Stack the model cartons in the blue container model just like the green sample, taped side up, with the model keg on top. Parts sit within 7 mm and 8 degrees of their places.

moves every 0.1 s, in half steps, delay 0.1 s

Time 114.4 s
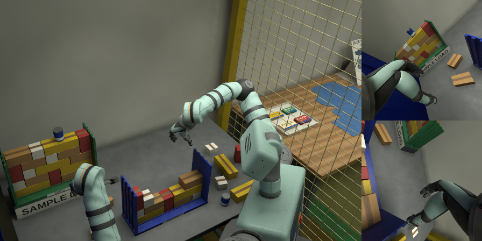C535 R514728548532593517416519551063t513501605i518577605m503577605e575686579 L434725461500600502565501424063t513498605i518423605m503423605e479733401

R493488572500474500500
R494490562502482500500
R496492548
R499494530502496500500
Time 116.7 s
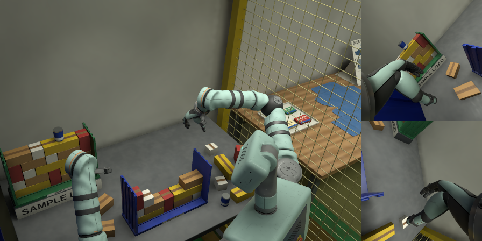C535 R530725564532593517417519553063t513501605i518577605m504577605e603696568 L430725479501600501545501411063t513498605i518423605m503423605e461733408

B498550429
B498547432
B497542439
B497537447
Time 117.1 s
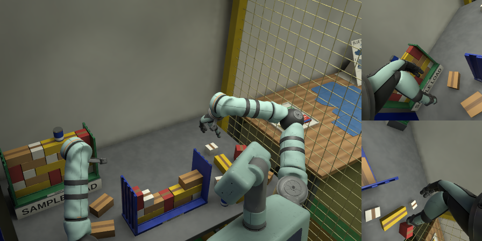C535 R545725556535593510431519570063t513501605i518577605m504577605e618696544 L429725494501600501525501403063t513498605i518423605m503423605e444733420

B498529458
B499520471
B499510485
hold
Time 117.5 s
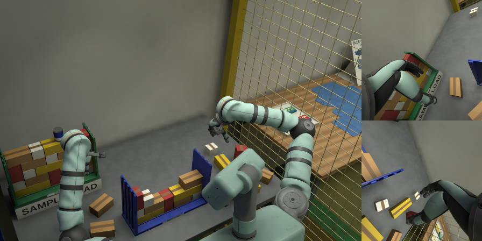C535 R552725551536593506439519577063t513501605i518577605m504577605e624696528 L430725502501600501514501401063t513498605i518423605m503423605e436733428

hold
hold
R499496496
hold
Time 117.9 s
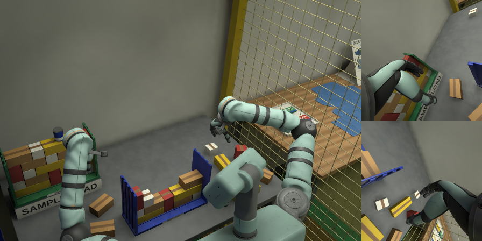C535 R554725552536593505439519577063t513501605i518577605m504577605e625696527 L431725503501600501513501401063t513498605i518423605m503423605e435733429

hold
hold
hold
R510520512500494500500
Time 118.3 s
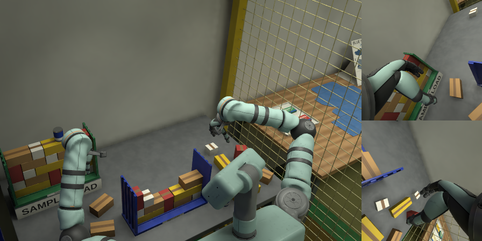C535 R553725551536593505439519577063t513501605i518577605m504577605e624696527 L430725503501600501514501401063t513498605i518423605m503423605e435733429

R517544523498486500500
R520550525496476501500
R519544523496468501500
R517540521498466502500
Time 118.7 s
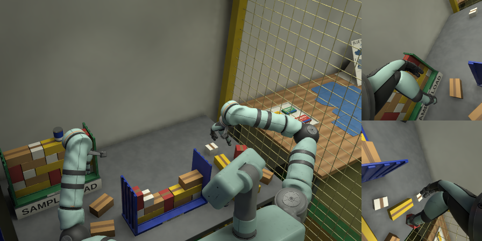C535 R556734556535593508429520568063t513501605i518577605m504577605e629702528 L430725503501600501514501401063t513498605i518423605m503423605e435733429

R515538519498464502500
R515536519496464501500
R515536519496464501500
R515536519496466501500
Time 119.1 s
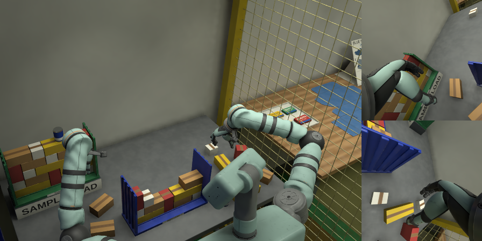C535 R559744561531594515413522545063t513501605i518577605m504577605e636709527 L431725503501600501514501401063t513498605i518423605m503423605e435733429

R515536521496466501500
R515536521496464501500
R515536519496464501500
R515534519496464499500
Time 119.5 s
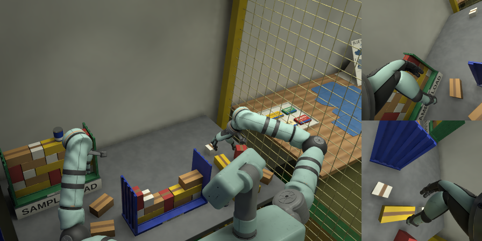C535 R562752567525595519404522519063t513501605i518577605m504577605e639714526 L431725503501600501514501401063t513498605i518423605m503423605e435733429

R515536519496464499500
R513536518496466501500
R513536518496466501500
R515536519496464499500
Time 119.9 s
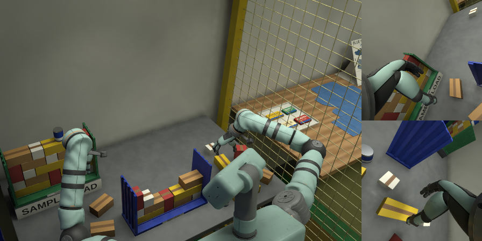C535 R565762572518596522403521488063t513501605i518577605m504577605e639721527 L431725503501600501514501401063t513498605i518423605m503423605e435733429

R515538519496464499500
R513544518496468501500
R514548516498472500500
R510544512500482500500
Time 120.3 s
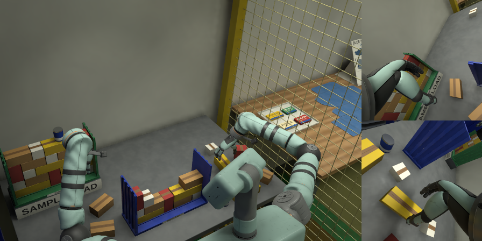C535 R568771576513597522408520466063t513501605i518577605m504577605e637726529 L431725503501600501514501401063t513498605i518423605m503423605e435733429

R505532505500492500500
R502516500
hold
hold
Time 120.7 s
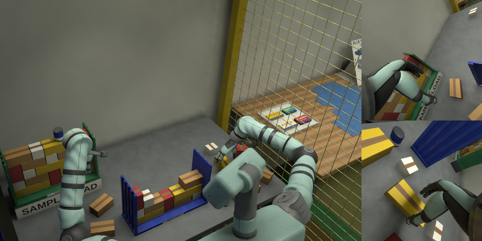C535 R569778578512597523410520460063t513501605i518577605m504577605e636730529 L431725503501600501514501401063t513498605i518423605m503423605e435733428

hold
R501514496
R499530494t500502500i500498500m500497500
R499534496t500507500i500492500m500492500
R500532498t500511500i500488500m500488500
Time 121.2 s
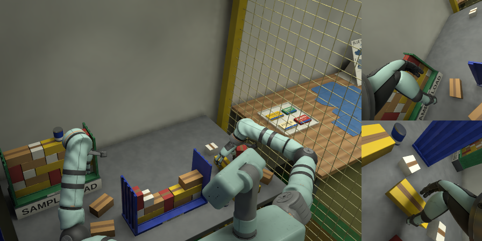C535 R569781578512597523410520461063t513501605i518577605m504577605e636732529 L431725503501600501514501401063t513498605i518423605m503423605e435733429

R500522498t500511500i500489500m500488500
R501512496t500510500i500488500m500488500
R503506496t500503500i500499500m500500499
Rt501511499i500497499m500500499
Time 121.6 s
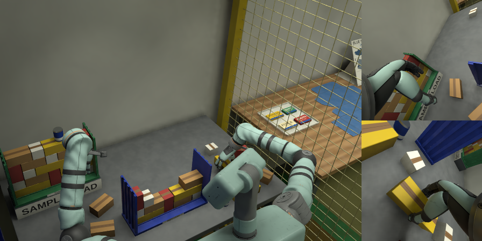C535 R568787577512597523410520461047t512507605i518567606m503567606e635735529 L431725503501600501514501401063t513498605i518423605m503423605e435733429

Rt502518498i500494499m500498499
Rt502518498i500492499m500496499
R500496498t502518498i500489499m500493499
R499470496
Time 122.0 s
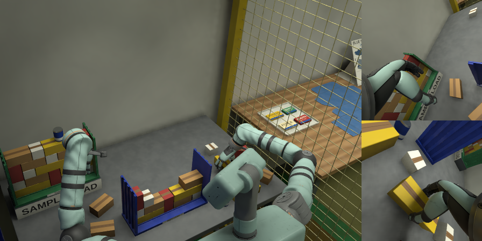C535 R568787577512597523410520461046t512509604i518568605m503568605e635735529 L431725503501600501514501401063t513498605i518423605m503423605e435733429

R499438492500502498500
R498412488500508500500
R495394481500514500500
R493388479500520500500e502446498
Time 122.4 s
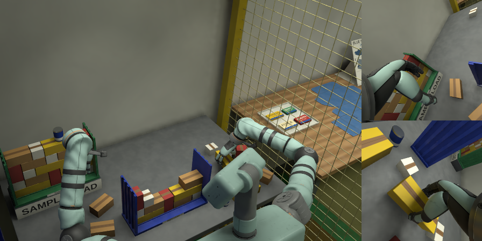C535 R568776576513597522409520463046t513509605i518567605m503568605e637729529 L431725503501600501513501401063t513498605i518423605m503423605e435733429

R491390478500528500500e501442496
R487394478500532500500
R484396475500536500500
R473404465500538500500
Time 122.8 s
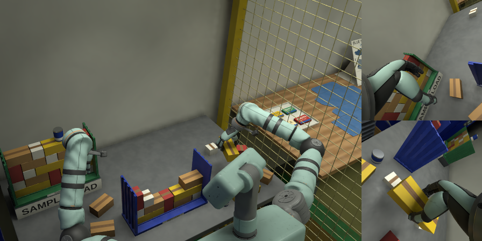C535 R566752572517596520404521482046t513509605i518567605m503568605e638717527 L431725503501600501514501401063t513498605i518423605m503423605e435733428

R462412458500536500500
R449426449500536500500
R436438443500538502500
R429452440500538502500
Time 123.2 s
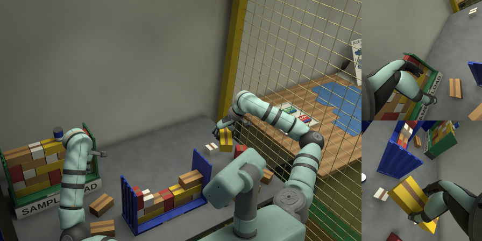C535 R558733563522596515403521510046t513509605i518567605m503568605e634708527 L431725503501600501514501401063t513498605i518423605m503423605e435733428

R423466435500538500500
R421478435500536500500
R419486435500536502500
R419494435500538502500
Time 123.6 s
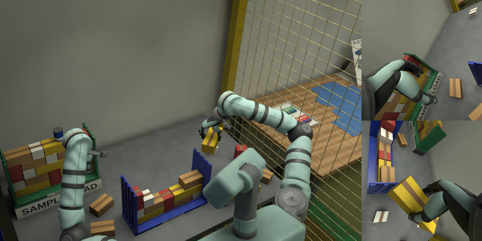C535 R542726549526596508410521537046t513509605i518567605m503568605e621700530 L431725503501600501514501401063t513498605i518423605m503423605e435733428

R419498435500538502500
R421504435500536502500
R421510435500536502500
R423520435500538502500
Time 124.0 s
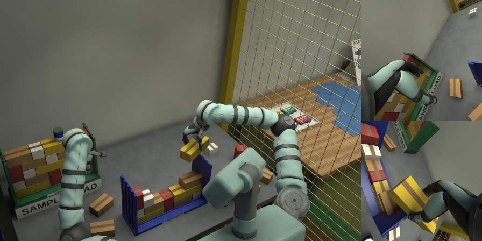C535 R524726534527596500424521561046t513509605i518567605m503568605e603692529 L430725503501600501514501401063t513498605i518423605m503423605e435733428

R427534438500536502500t500517498
R437552448500530502500
R448568455500524502500
R465572466500518502500
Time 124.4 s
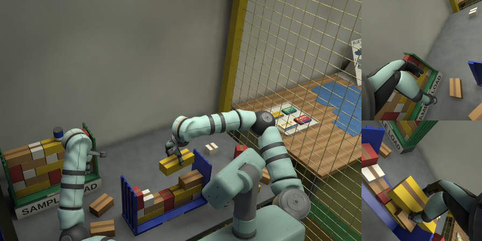C535 R507735521526596493443521579046t513509605i518567605m503568605e583687524 L430725503501600501514501401063t513498605i518423605m503423605e435733428

R477566476500510502500
R488552486500504502500
R497538493
R503518496
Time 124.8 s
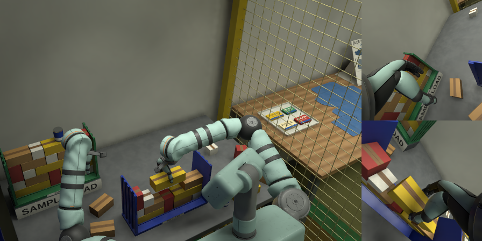C535 R501750515525596491451521585046t513509605i518567605m503568605e573692522 L430725503501600501514501401063t513498605i518423605m503423605e435733428

hold
hold
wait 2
R504498501
hold
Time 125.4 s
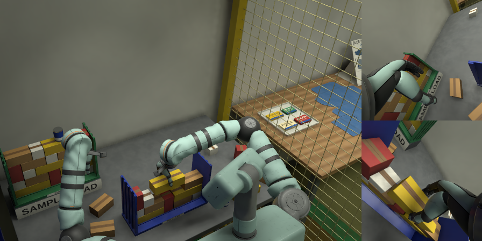C535 R500752515524597491450520584046t513509605i518567605m503568605e572693522 L430725503501600501514501401063t513498605i518423605m503423605e435733428

R504496501
hold
hold
R502494500504500503500
R502494500505500505500
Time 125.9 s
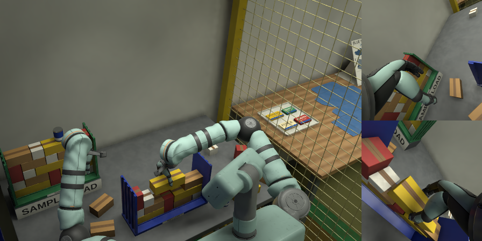C535 R501752515524597491450521584046t513509605i518567605m503568605e573693523 L430725503501600501514501401063t513498605i518423605m503423605e435733428

R504502501
R504510501
R502518500
R502526498
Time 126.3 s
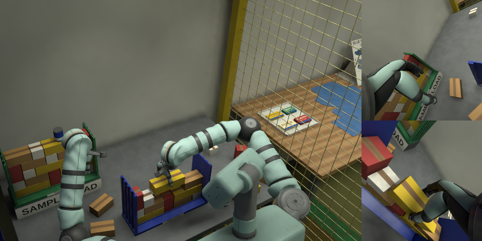C535 R500753515522597493450518585046t513509605i518567605m503568605e573694523 L430725503501600501514501401063t513498605i518423605m503423605e435733428

R502536498
R504540499
R504526499
R504512499t500513499i499491499m501495499
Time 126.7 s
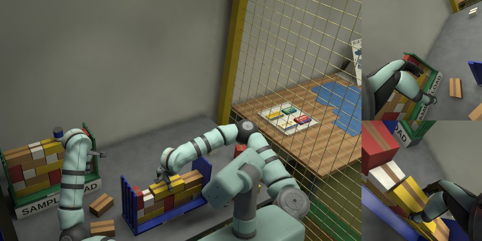C535 R500762516523597493450518585046t513509605i518567605m503568605e571698524 L430725503501600501514501401063t513498605i518423605m503423605e435733428

R502504498t500504500i500497500m500498500
R502500498t500499500i500501500m500501500
Rt500499500i500502500
Rt500498500i500502500m500502500
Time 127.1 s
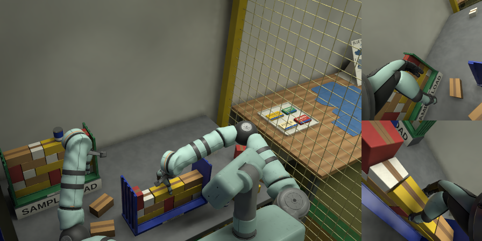C535 R500764515522597493450518585049t512507605i518569605m503569605e571699525 L430725503501600501514501401063t513498605i518423605m503423605e435733428

Rt500498500i500502500m500503500
Rt500495500i500506500m500506500
Rt500495500i500507500m500507500
hold
hold
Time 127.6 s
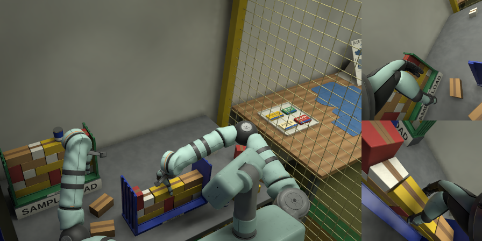C535 R500764515522597493450518585061t512502605i518576606m503576605e571699525 L430725503501600501514501401063t513498605i518423605m503423605e435733428

R504474501e502498500 L506516503500496498500
R504444501e509482497 L507546507501490494500
R510424504504490501500 L509560509502484488500
R521414509508478499500 L508560511501476482500
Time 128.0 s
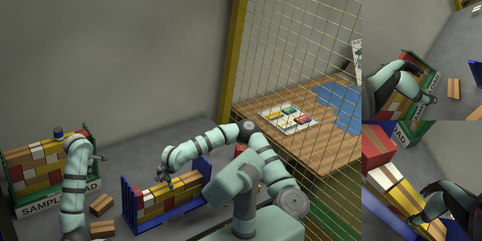C535 R501756516522597494449517584063t512501605i518577605m503577605e572697524 L431732504505600502519501402063t513498605i518423605m503423605e435737428

R534420518510470500500 L509558509501470480500
R541432523512466500500 L507556509501470480500
R544442527512466500500 L507558509501470480500e513546496
R546444530512466498500 L507558509503470480500
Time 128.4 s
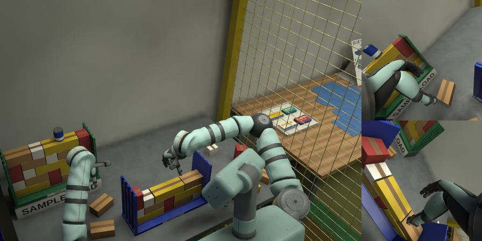C535 R509739522521597509428509569063t512501605i518577605m503577605e587691527 L433747507521598506542497409063t513498605i518423605m503423605e437749425

R544446527512466498500 L507556509503470480500
R545448525510468500500 L507556509501470480500
R539454522508478499500 L507556509501470480500
R529464519504488499500 L509558507503470478500
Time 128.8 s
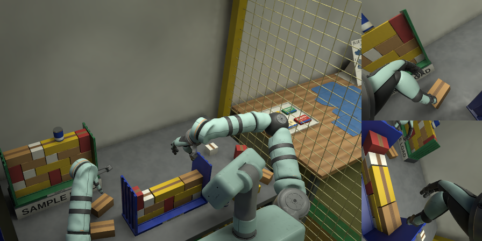C535 R517729527518596521415505552063t512501605i518577605m503577605e598691529 L434759510532594513559491420063t513498605i518423605m503423605e439756423

R517478511 L507560507503472480500
R506490501 L505562507501474484500e523544498
R502496498 L503554505500482488500
L504540501501490494500
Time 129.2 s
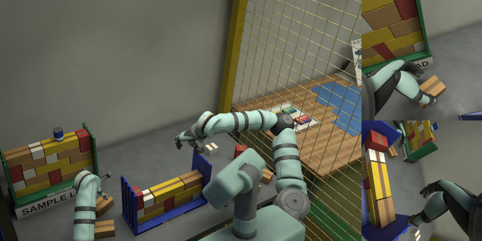C535 R520725530518596523413505549063t512501605i518577605m503577605e603691529 L435773512542588522572482433063t513498605i518423605m503423605e443765421

L502522498
hold
hold
hold
hold
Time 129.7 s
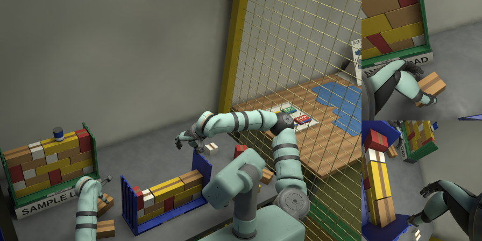C535 R520725530518596523413505550063t512501605i518577605m503577605e603691529 L435778512543587524574482435063t513498605i518423605m503423605e444769420

hold
hold
L504494501
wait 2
L502514498
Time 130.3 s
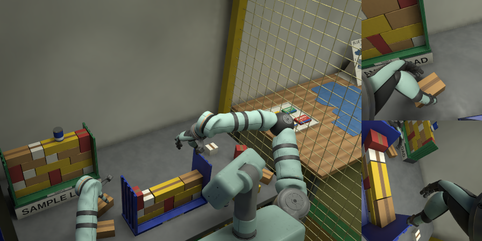C535 R520725530518596523413505550063t512501605i518577605m503577605e603691529 L435777512543587524574482435063t513498605i518423605m503423605e444768420

L502530500t500498500i500503500m500503500
L502534500t500493500i500508500m500508500
L502534498t500489500i500512500m500512500
L502524498t500489500i500512500m500512500
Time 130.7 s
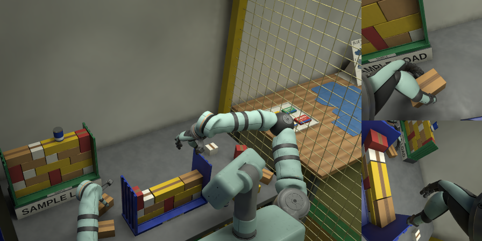C535 R520725530518596523413505550063t512501605i518577605m503577605e603691529 L435785513543587524574482435051t513493605i518430605m503430605e446772419

L502514498t500495500i500501500m500512500
Lt500497500i499501500m500500499
Lt500490499i499505499m500501499
Lt500482498i499510499m500502499
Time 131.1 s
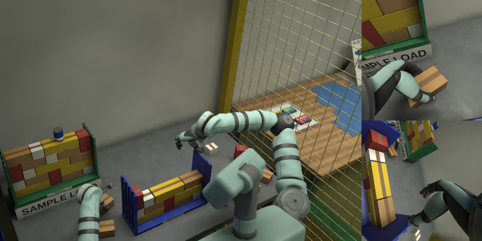C535 R520725530518596523413505550063t512501605i518577605m503577605e603691529 L435787513542587524574482435049t513494605i518432606m503433606e447773419

L500500498m500504499
L500494498t500482498i500511499m500506499
L499468496
L495436495
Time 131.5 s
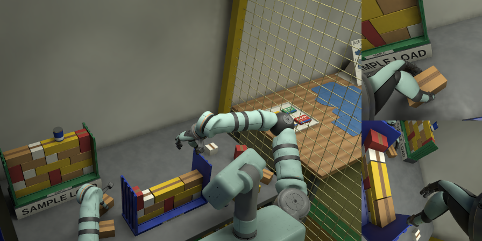C535 R520725530518596523413505550063t512501605i518577605m503577605e603691529 L435786512542587524574482435046t513491604i518433605m503432605e447773419

L491410493500504500500m500507499
L488392488500506500500
L486386486500508498500e474438522
L484386487500510500500e478436525
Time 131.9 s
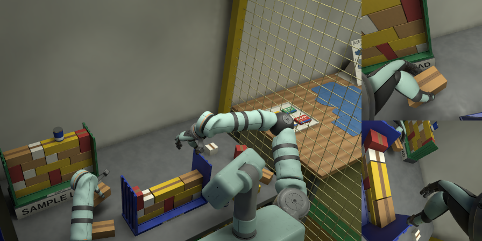C535 R520725530518596523413505550063t512501605i518577605m503577605e603691529 L432763510544587522571482432046t512491605i518433606m503432605e440760422

L491388491500512500500e480430525
L503390492500512500500e484428524
L523396496500512500500e490432525
L546408501500512500500e498440528
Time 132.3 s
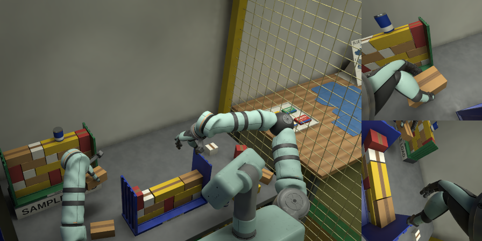C535 R520725530518596523413505550063t512501605i518577605m503577605e603691529 L433740509546587518565482426046t512491605i518433606m503432605e436744426

L569428509500512500500e505452531
L589444516500512500500e511462534
L600462520500512500500e516474539
L606476521500512500500e520484542
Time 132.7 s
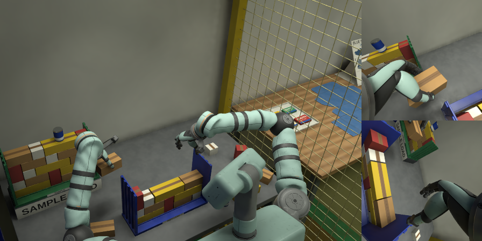C535 R520725530518596523413505550063t512501605i518577605m503577605e603691529 L448728512546587514559482421046t512491605i518433606m503432605e437737431

L608486519500512498500e524490542
L609496515500512498500e526498541
L605510504500512500500e523508532
L596526493500512500500e519522521
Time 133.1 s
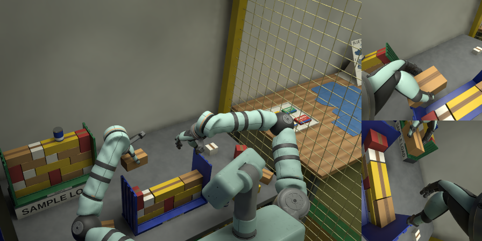C535 R520725530518596523413505550063t512501605i518577605m503577605e603691529 L472727516548587510552482416046t512491605i518433606m503432605e441734440

L571546477500510498500e508542501
L544566464500508498500e499560482
L522572461500506498500e496566471
L512566465500504498500e499562469
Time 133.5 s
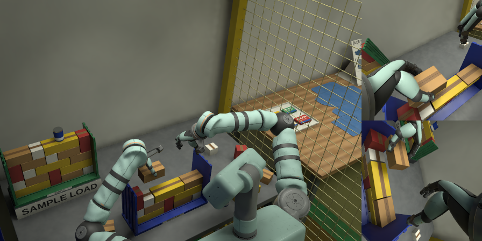C535 R520725530518596523413505550063t512501605i518577605m503577605e603691529 L486739511548587507546482413046t512491605i518433606m503432605e443742440

L508554475e504552476
L506538487498502500500t502483498m500506499
L503518494
hold
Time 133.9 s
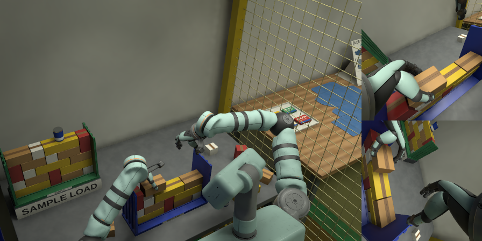C535 R520725530518596523413505550063t512501605i518577605m503577605e603691529 L487750507549587506544481412046t512491605i518433606m503432605e443753434

hold
hold
L496504497502498502500
L493512495504496503500
L495512495504496503500
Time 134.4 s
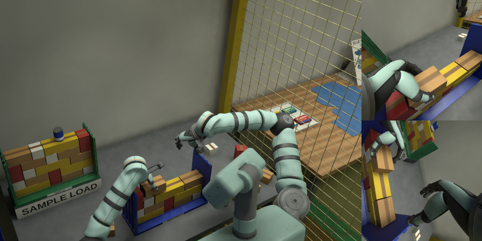C535 R520725530518596523413505550063t512501605i518577605m503577605e603691529 L487751507548587506545482412046t513491605i518433606m503432605e443754434

L496508497t501487499i500508499m500505499
L500504498t500496500i500503500m500502500
Lt500501500i500499500m500499500
L500498498t500501500i500499500
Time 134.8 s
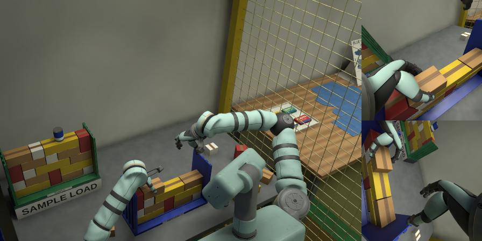C535 R520725530518596523413505550063t512501605i518577605m503577605e603691529 L486754507547588509546484413047t513492605i518433606m503432605e443756432

Lt500502500i500498500m500498500
Lt500502500i500498500m500497500
Lt500505500i500493500m500494500
Lt500506500i500492500m500493500
Lt500504500
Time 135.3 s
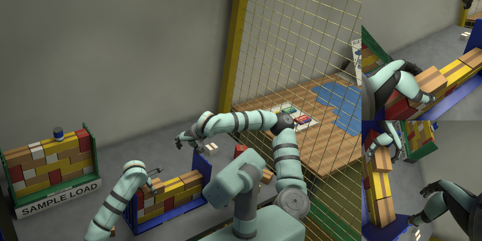C535 R520725530518596523413505550063t512501605i518577605m503577605e603691529 L486754507547588509546484413054t513495605i518429606m503428605e443756432

Lt500501500
R513498508t500502500i500499500m500499500 L502482498
R536502530502498500500t501507500i500496500m500497500 L502454498
R557508550502494500500t500502500i500499500m500499500 L495430493e488448514
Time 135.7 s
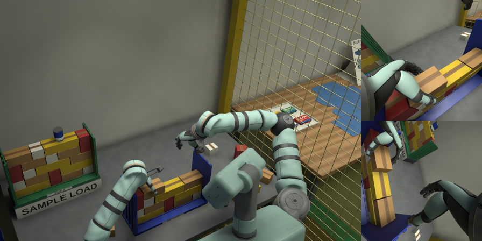C535 R521725531518596523413505550063t512501605i518577605m503577605e605691529 L486753507547588509546484413063t513499605i518423606m503423605e443755432

R573514562502490500500t500499500i500501500 L482416487501502504500e483440507
R580520569504488499500m500501500 L461418478501506506500e477440490
R580524569506484499500 L439430464501508508500e472452469
R576526567508482499500 L424446456502510511500e472468457
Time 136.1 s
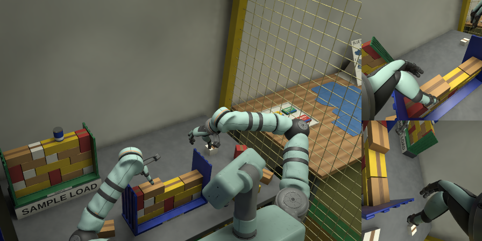C535 R535729545516595526410504543060t513503605i518576606m503576605e622699529 L481737504545589508545485412063t513499605i518423606m503423605e438742432

R576532567508480499500 L416456452502510512500e475480453
R576536567508480499500 L413468450500510512500e480488450
R576538567508480499500 L413482448500510512500e482500447
R574540567506480499500 L421488451500508510500e487504453
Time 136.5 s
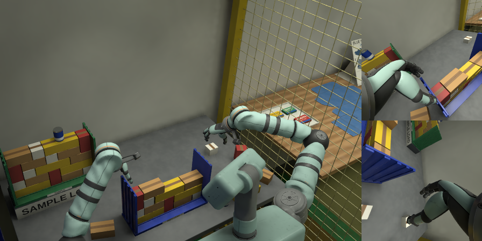C535 R552737561512593534404501529061t512502605i518576606m503576605e640706524 L463727494538592506539490409063t513499605i518423606m503423605e433736421

R575540565506480499500 L430490456501506508500e490504462
R575542565508482499500 L443492467499504506500e493502470
R575544565508482499500 L457494475e495500479
R573544564508480499500 L474494484500500502500e498500488
